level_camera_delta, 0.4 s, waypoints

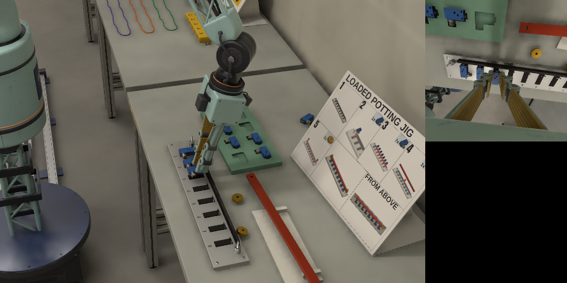R -7 1042 1287, -24 97 -7, 28 0 -96, 20. Base. Camera 1957, 1 60 80, 100 -2 0

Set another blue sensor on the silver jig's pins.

R501503501500500500488 B500500500
